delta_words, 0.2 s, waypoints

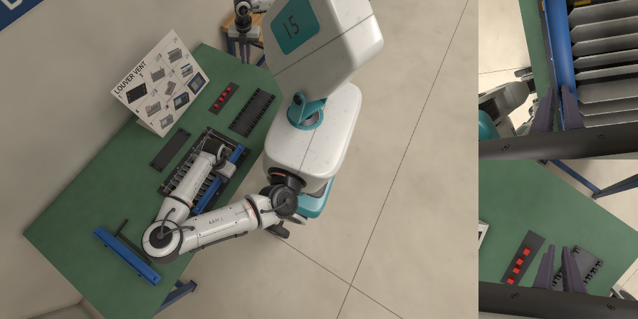R -25 774 842, 1 100 0, 99 -1 -17, 13. L -133 863 277, -2 100 -5, -84 0 54, 14. Base. Camera 929, -7 92 38, 100 7 0

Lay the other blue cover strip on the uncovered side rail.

L up 10 B500500500
